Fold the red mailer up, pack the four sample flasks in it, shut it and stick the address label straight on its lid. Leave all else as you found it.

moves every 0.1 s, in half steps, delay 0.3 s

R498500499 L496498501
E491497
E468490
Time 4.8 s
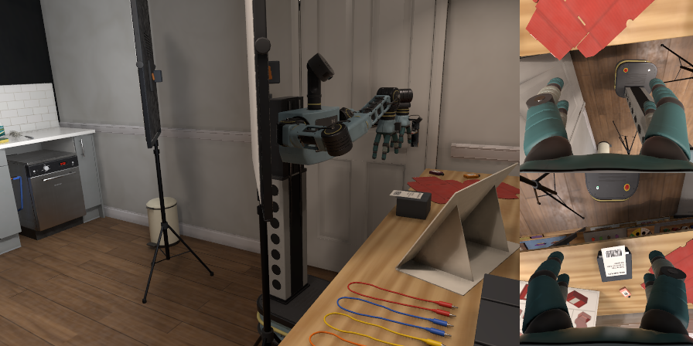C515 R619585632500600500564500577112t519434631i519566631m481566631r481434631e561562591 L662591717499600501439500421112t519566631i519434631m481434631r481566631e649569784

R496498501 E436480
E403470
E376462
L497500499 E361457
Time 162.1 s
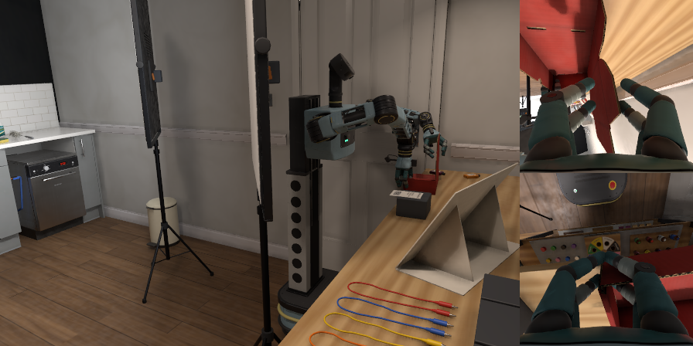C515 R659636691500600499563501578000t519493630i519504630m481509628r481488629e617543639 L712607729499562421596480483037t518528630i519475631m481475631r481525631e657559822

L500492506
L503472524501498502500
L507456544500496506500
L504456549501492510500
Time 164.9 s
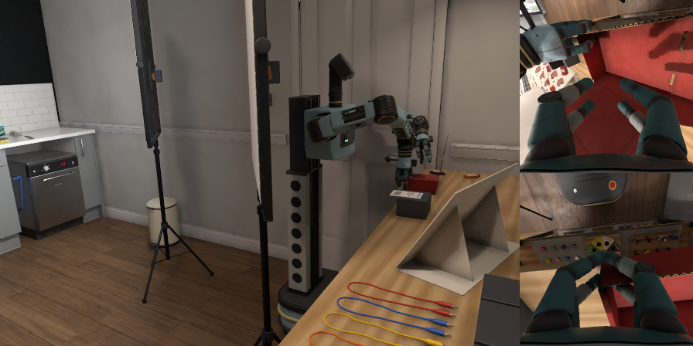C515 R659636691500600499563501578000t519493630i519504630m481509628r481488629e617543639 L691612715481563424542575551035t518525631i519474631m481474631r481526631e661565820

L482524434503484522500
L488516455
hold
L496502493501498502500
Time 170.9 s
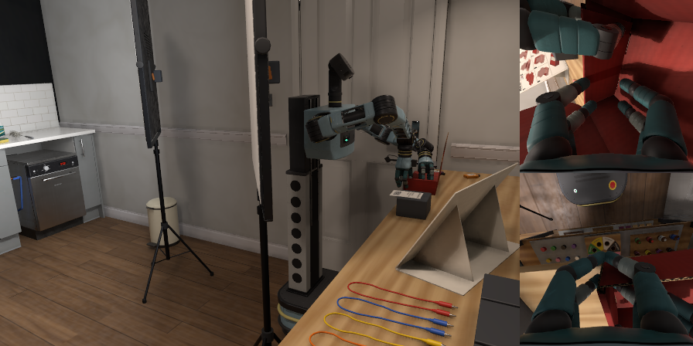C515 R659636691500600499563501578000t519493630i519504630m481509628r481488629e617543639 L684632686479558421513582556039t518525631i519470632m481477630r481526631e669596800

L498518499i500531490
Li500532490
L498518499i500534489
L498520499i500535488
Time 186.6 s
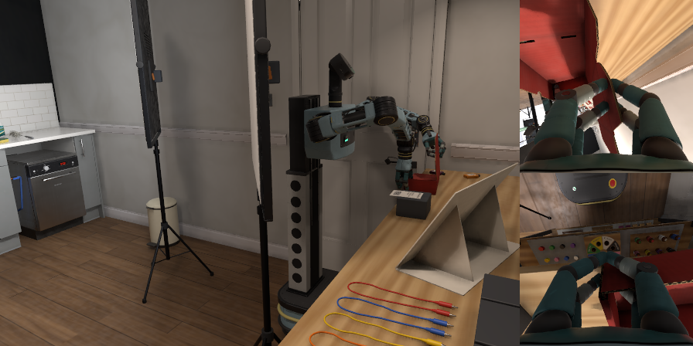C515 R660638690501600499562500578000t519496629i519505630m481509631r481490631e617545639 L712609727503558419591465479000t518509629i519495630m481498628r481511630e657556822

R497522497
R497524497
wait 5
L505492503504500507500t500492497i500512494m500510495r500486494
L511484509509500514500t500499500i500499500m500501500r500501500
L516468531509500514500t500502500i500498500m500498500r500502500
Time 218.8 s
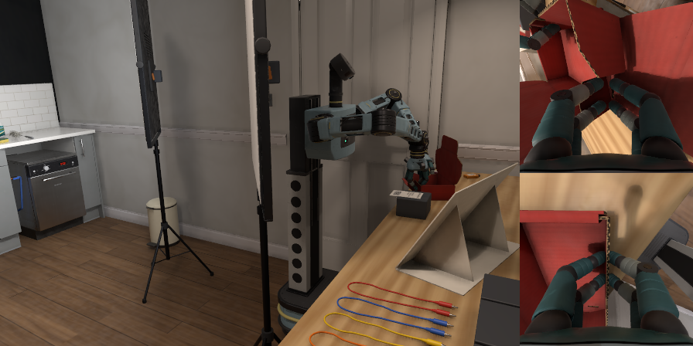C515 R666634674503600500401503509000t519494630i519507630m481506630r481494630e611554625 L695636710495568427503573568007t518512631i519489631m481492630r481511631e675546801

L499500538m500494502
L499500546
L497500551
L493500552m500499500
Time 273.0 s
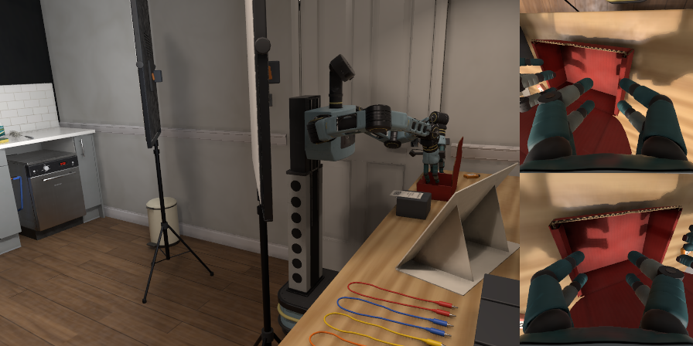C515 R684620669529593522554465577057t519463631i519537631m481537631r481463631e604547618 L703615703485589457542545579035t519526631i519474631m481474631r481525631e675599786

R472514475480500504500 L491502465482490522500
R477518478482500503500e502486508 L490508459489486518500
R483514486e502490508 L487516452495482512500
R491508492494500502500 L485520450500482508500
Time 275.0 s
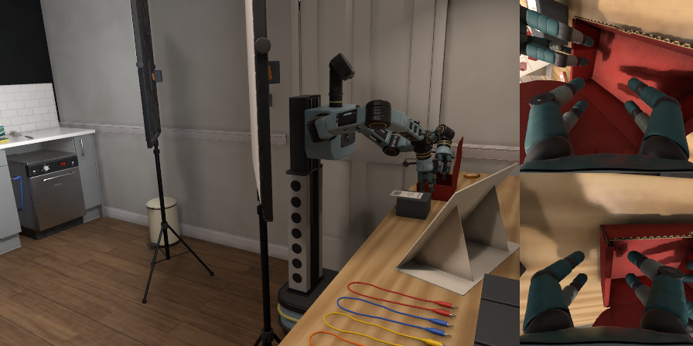C515 R676631662523597505551484584057t519463631i519537631m481537631r481463631e604545619 L699623683474575439515566574057t519536632i519463631m481464631r481536631e672606777

R500522500 L489512485
R498514501 L493508490
hold
L498500499
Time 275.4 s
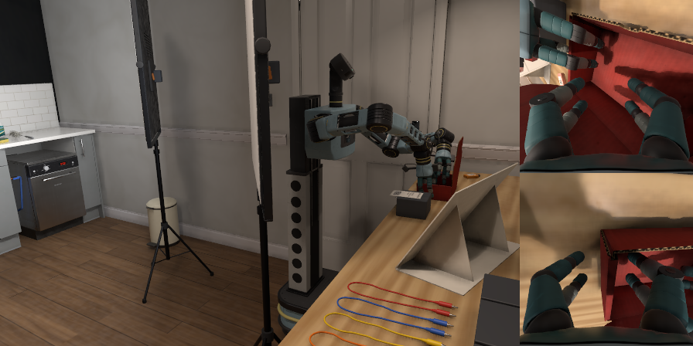C515 R676636662523597505551484585057t519463631i519537631m481537631r481463631e606548620 L698627680474575439515566574057t519536632i519463631m481464631r481536631e671607775

hold
hold
Rt500505500i500495500m500495500r500505500
hold
Rt500505500i500495500m500495500r500505500
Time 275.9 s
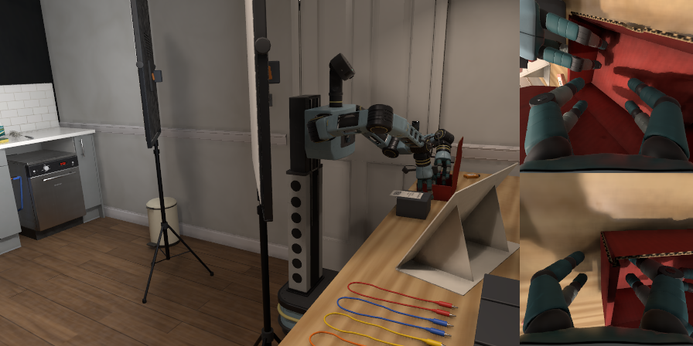C515 R676638663523597505551484584057t519463631i519537631m481537631r481463631e606549620 L697627679474575439515566574057t519536632i519463631m481464631r481536631e671608774

Rt500505500i500495500m500495500r500505500
Rt500505500i500495500m500495500r500505500
Rt500505500i500495500m500495500r500505500
Rt500505500i500495500m500495500r500505500
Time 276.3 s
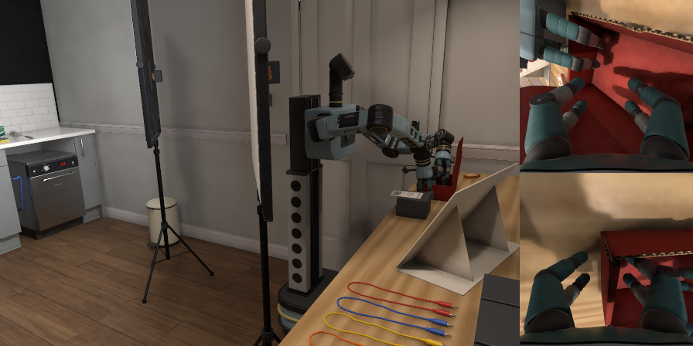C515 R676637662523597505551483584047t519469631i519532631m481532631r481468631e606549620 L697627679474575439515566574057t519536632i519463631m481464631r481536631e671608774

Rt500505500i500495500m500495500r500506500
Rt500505500i500495500m500495500r500506500
Rt500505500i500495500m500495500r500506500
Rt500505500i500495500m500495500r500506500
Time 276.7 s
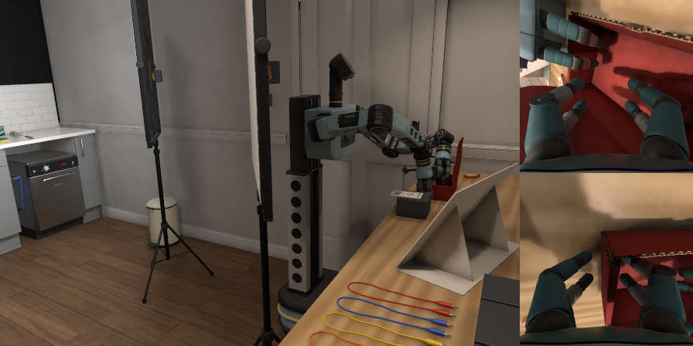C515 R676637662523597505551483584036t519474631i519527631m481527631r481473631e606549620 L697627679474575439515566574057t519536632i519463631m481464631r481536631e671608774

Rt500505500i500495500m500495500r500506500
Rt500505500i500495500m500495500r500506500
Rt500505500i500495500m500495500r500506500
Rt500505500i500495500m500495500r500506500
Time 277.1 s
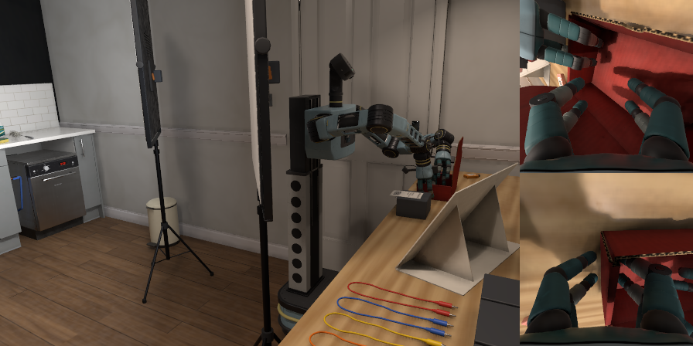C515 R676637662523597505551483584023t519481631i519520631m481521631r481481631e606549620 L697627679474575439515566574057t519536632i519463631m481464631r481536631e671608774

Rt500505500i500495500m500495500r500506500
Rt500505500i500495500m500495500r500506500
Rt500505500i500495500m500495500r500506500
Rt500505500i500499500m500495500r500501499
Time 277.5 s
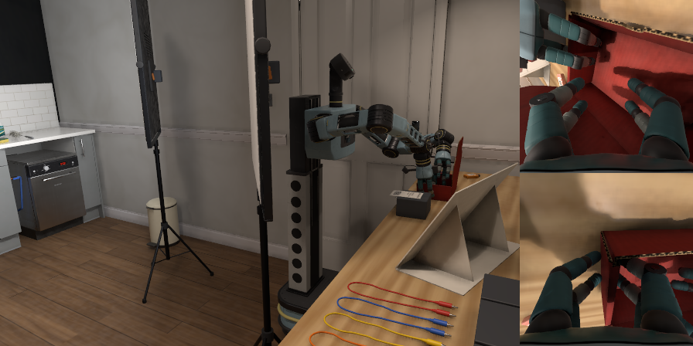C515 R676637662523597505551484584013t519486631i519516631m481516631r481486632e606549620 L697627679474575439515566574057t519536632i519463631m481464631r481536631e671608774

Rt500505498i500491497m500492497r500510496
Rt500515492i500476487m500477488r500525486
Rt500523484i500463475m500465475r500536474
Rt500525483i500462471m500463472r500538471
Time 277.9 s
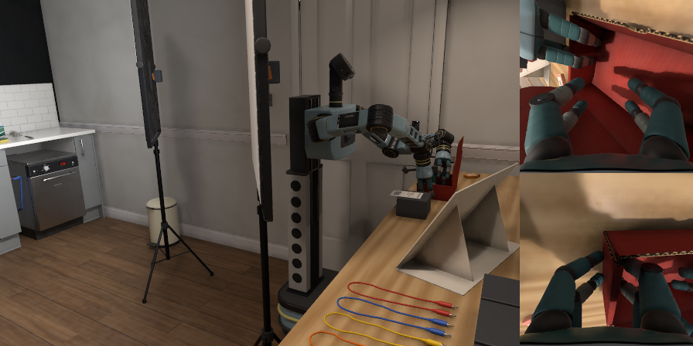C515 R676637662523597505551484584006t519491632i519513632m481512632r481489632e606549620 L697627679474575439515566574057t519536632i519463631m481464631r481536631e671608774

Rt500524485i500462472r500537472
Rt500523486 L498498499
R498500499i500463473 L496498493500498500500
R498502499 L496498487
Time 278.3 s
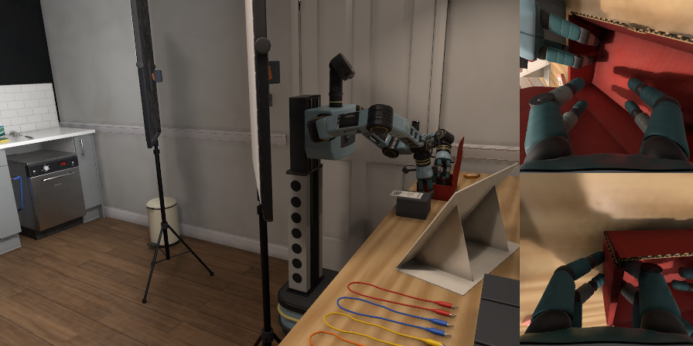C515 R676638662523597505551484584002t519493629i519511631m481511631r481492630e607549620 L697627679474575439515566574057t519536632i519463631m481464631r481536631e671608774

R498506499 L494498479501496502500
R498506499e504500505 L490500474501494502500
R498508499 L488500468501494502500
L486500467501494502500
R498508499 L487498464
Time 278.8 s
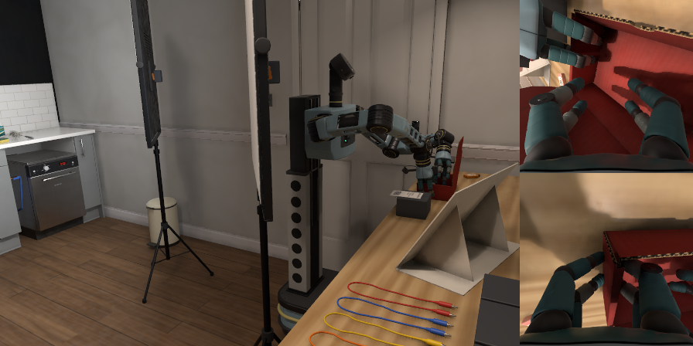C515 R676638662524597505551484585002t519492629i519511631m481511631r481492630e607549620 L697627677474575439514566574057t519536632i519463631m481464631r481536631e671608772

L482498462501496502500
L480500462
L478500463
L483502472
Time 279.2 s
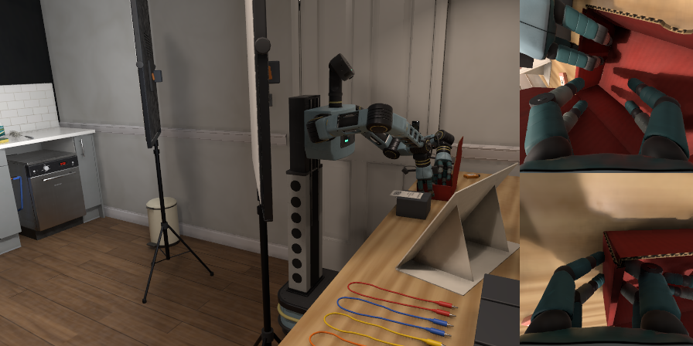C515 R676638662524597505551483585002t519493629i519511631m481511631r481492630e607549620 L695627672475575438511566575057t519536632i519463631m481464631r481536631e671609769

L485504479
L493512490
L494516495
L498514499
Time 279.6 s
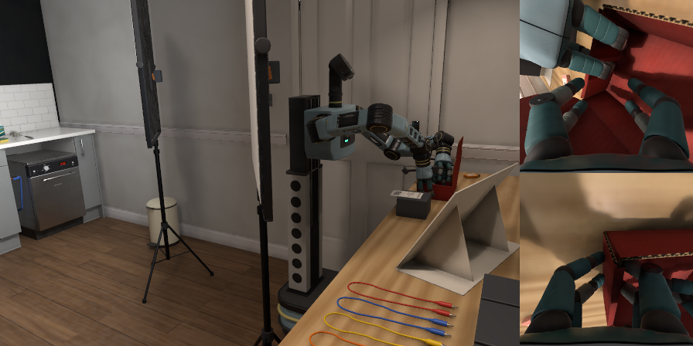C515 R676638662524597505551483585002t519493629i519511631m481511631r481492630e607549620 L692628666475575438510565575057t519536632i519463631m481464631r481536631e671609765

Ri500462472r500536473
hold
hold
hold
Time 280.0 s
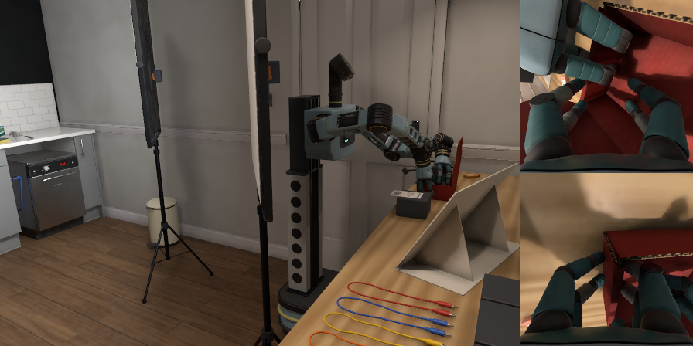C515 R676638662524597505551483585002t519493629i519511631m481511631r481492630e607549620 L691630665476575438510565575057t519536632i519463631m481464631r481536631e671610764

hold
L498502499
L498508499
L497514497
L498516499
Rt500522487m500463472r500536474 L499518498
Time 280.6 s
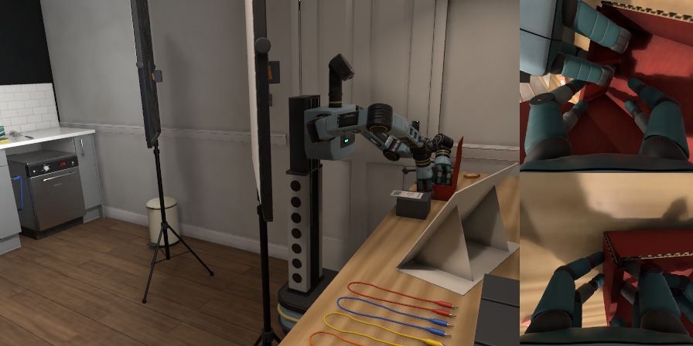C515 R676638662524597505551483585002t519493629i519511631m481511631r481492630e607549620 L691630664476575438510565575057t519536632i519463631m481464631r481536631e670610764

L500520500
L500520500i500504500
L500518500
L500516500i500509500
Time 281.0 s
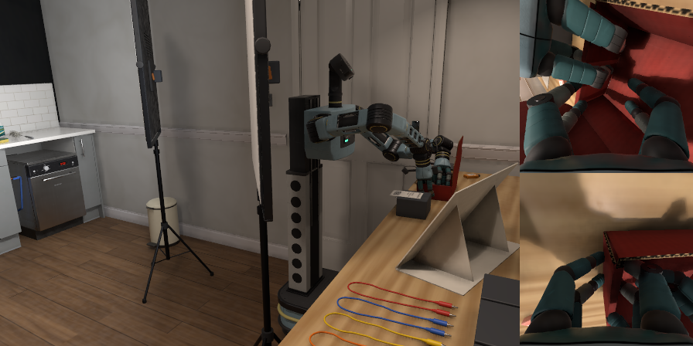C515 R676638662524597505551483585002t519492630i519511631m481511630r481492630e607549620 L691632664475574438510566575061t519536632i519459631m481463631r481536631e670610764

L500518500i500512501
L500520500i500514501r500502500
L500520500i500516501
L502520499i500518501r500504501
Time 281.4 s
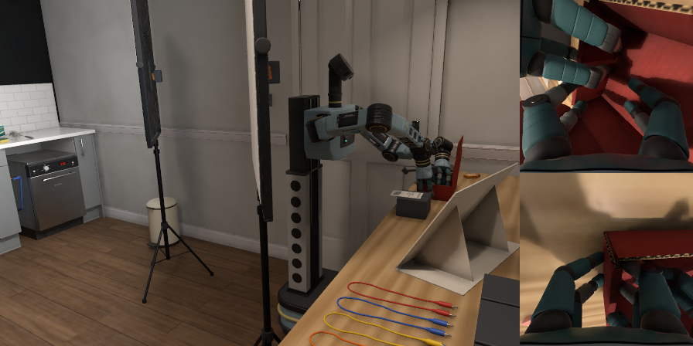C515 R676638662524597505551483584002t519492630i519511630m481511630r481492630e607549620 L691633665475573437510567574066t519536632i519455630m481463631r481535631e669611765

L501522498i500521501
L501522498i500523501r500506501
Li500525500
Li500527500r500508500
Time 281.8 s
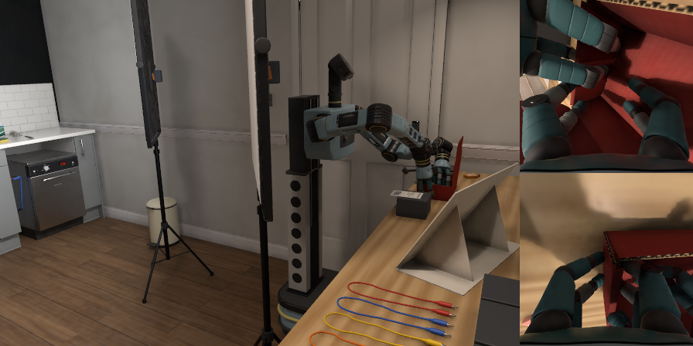C515 R676638662524597504551483585002t519492630i519511630m481511630r481492630e607549620 L691634665475573436510568573067t519536632i519453630m481463631r481534631e669611765

L499524496i500529499
Li500531499r500509500
R498508499 Li500533498r500509500
Li500534497r500510500
Li500536497r500511500
Li500537496
Li500538496r500511500
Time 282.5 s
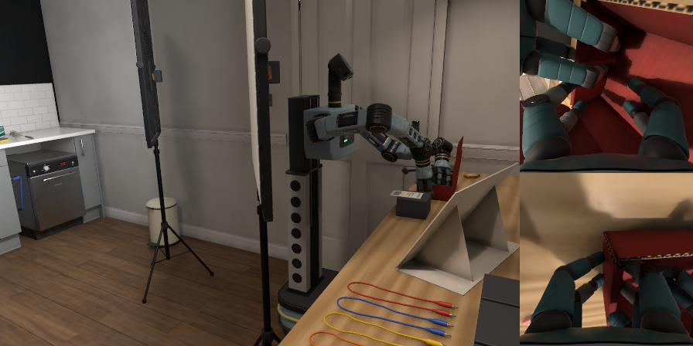C515 R676638662524597504551484585002t519492629i519511630m481511630r481492630e607549621 L691634665474572435509568572066t519536632i519454630m481463631r481534631e669612765

L499524498i500540495r500511500
L500514500i500541494r500511500
L500502500i500542494
L500488500i500542493
L501476502i500540492
L502468508i500536491r500497501
